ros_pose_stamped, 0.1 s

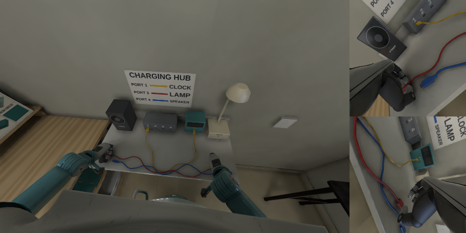R 317 -184 23, 12 -42 -90, 96 26 0, 15, tips 17 26 107, 17 68 107, 6 43 74. L 314 393 -5, 1 7 -100, -100 -1 -1, 0, tips 18 -35 106, 19 -56 106, 7 -45 63. Base. Camera 116 8 631, 63 7 -77, 11 -99 0
right_pose: {position: {x: 0.3166, y: -0.1841, z: 0.0230}, orientation: {x: 0.591, y: 0.775, z: -0.136, w: 0.179}}
right_gripper: {position: 0.0152}
right_thumb: {thumb_x: 0.0169, thumb_y: 0.0258, thumb_z: 0.1065}
right_index: {index_x: 0.0171, index_y: 0.0685, index_z: 0.1073}
right_middle: {middle_x: 0.0063, middle_y: 0.0434, middle_z: 0.0743}
left_pose: {position: {x: 0.3144, y: 0.3934, z: -0.0050}, orientation: {x: -0.710, y: 0.703, z: 0.020, w: 0.028}}
left_gripper: {position: 0.0003}
left_thumb: {thumb_x: 0.0177, thumb_y: -0.0352, thumb_z: 0.1057}
left_index: {index_x: 0.0189, index_y: -0.0560, index_z: 0.1063}
left_middle: {middle_x: 0.0065, middle_y: -0.0450, middle_z: 0.0630}
base: {forward: 0.0000, left: 0.0000, turn_left: 0.000}

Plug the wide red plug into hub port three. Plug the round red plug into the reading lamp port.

right_pose: {position: {x: 0.3166, y: -0.1841, z: 0.0190}, orientation: {x: 0.591, y: 0.775, z: -0.136, w: 0.179}}
right_gripper: {position: 0.0150}
right_thumb: {thumb_x: 0.0169, thumb_y: 0.0260, thumb_z: 0.1065}
right_index: {index_x: 0.0168, index_y: 0.0688, index_z: 0.1071}
right_middle: {middle_x: 0.0063, middle_y: 0.0435, middle_z: 0.0744}
left_pose: {position: {x: 0.3122, y: 0.3941, z: -0.0094}, orientation: {x: -0.710, y: 0.703, z: 0.024, w: 0.025}}
left_gripper: {position: 0.0005}
left_thumb: {thumb_x: 0.0183, thumb_y: -0.0395, thumb_z: 0.1044}
left_index: {index_x: 0.0192, index_y: -0.0515, index_z: 0.1054}
left_middle: {middle_x: 0.0065, middle_y: -0.0442, middle_z: 0.0636}
base: {forward: 0.0001, left: 0.0001, turn_left: 0.000}
